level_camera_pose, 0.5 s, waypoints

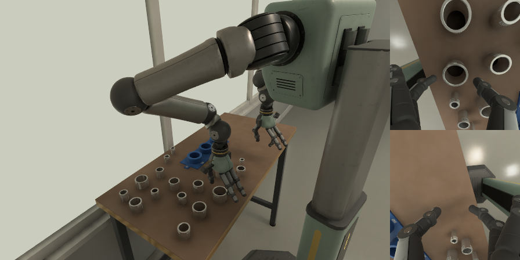R 317 559 978, 2 100 -2, 63 -2 -78, 54, tips 0 -37 145, 23 103 129, 0 35 147, -23 103 129. L 69 581 685, 0 100 -2, -64 2 77, 71, tips 0 45 145, 23 -101 131, 0 -44 146, -23 -98 134. Base. Camera 645, -2 44 90, 100 5 0
R579640495502600498563498422054t500500500i500500500m500500500r500500500 L517645421500600498436502577071t500500500i500500500m500500500r500500500 B500500500

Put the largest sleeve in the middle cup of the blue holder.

Rt500501500i500501499r500501499 L518650421500600498436502577058t500496500i500499499m500507500r500496497
